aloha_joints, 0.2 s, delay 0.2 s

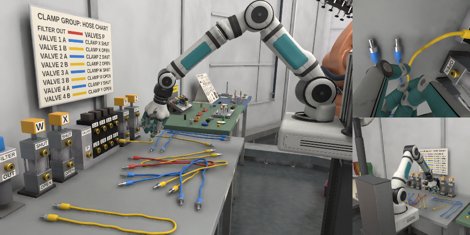R joints -18 35 95 -16 34 68, 684 161 78, 33 -6 -94, 74 -60 30, 25, tips 0 -16 147, -20 7 93, 12 17 146, -14 19 147, 12 4 124. Torso joints 670. Base. Camera 123 1132 393, 40 -89 -22, -91 -42 1
[-0.312, 0.603, 1.665, -0.285, 0.587, 1.185, 0.16, 0.000, -0.016, 0.147, -0.020, 0.007, 0.093, 0.012, 0.017, 0.146, -0.014, 0.019, 0.147, 0.012, 0.004, 0.124, 0.670, 0.000, 0.000, 0.000]

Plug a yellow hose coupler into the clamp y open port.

[-0.269, 0.608, 1.668, -0.245, 0.680, 0.841, 0.15, 0.000, -0.016, 0.147, -0.020, 0.007, 0.094, 0.012, 0.017, 0.146, -0.014, 0.020, 0.147, 0.013, 0.004, 0.124, 0.670, 0.000, 0.000, 0.000]
